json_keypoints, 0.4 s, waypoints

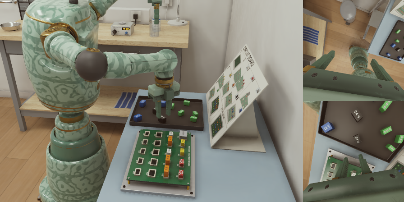R 469 -305 79, 0 -2 -100, 85 53 -1, 32. L 428 211 317, 0 0 -100, 0 -100 0, 110. Base. Camera 461 -1264 654, -3 88 -48, 100 4 0
{"right": {"points": [468.7, -303.0, 198.9, 447.1, -319.1, 79.2, 491.1, -291.7, 78.8]}, "left": {"points": [428.0, 211.0, 437.1, 427.9, 146.0, 317.1, 427.8, 276.0, 317.2]}, "base": [0.0, 0.0, 0.000]}

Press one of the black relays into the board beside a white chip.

{"right": {"points": [466.9, -254.3, 177.7, 447.6, -272.5, 57.8, 486.6, -238.4, 57.5]}, "left": {"points": [427.5, 210.7, 437.4, 427.6, 145.7, 317.4, 427.4, 275.7, 317.4]}, "base": [0.0, 0.2, 0.000]}
